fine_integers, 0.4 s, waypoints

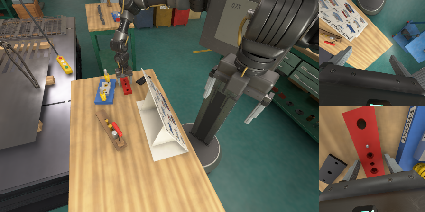R 329 -566 864, 0 0 -100, 88 -48 0, 72. L 510 132 1336, -1 0 -100, 0 100 0, 110. Base. Camera 844 169 1635, -52 -40 -76, -67 74 6
32925,-56632,86407,26988,16047,-40,7180,51032,13169,133559,49,-31365,12,11000,0,0,0

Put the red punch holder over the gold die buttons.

32933,-56616,86372,26989,16046,-37,4391,51039,13167,133555,49,-31365,11,11000,3,0,-2
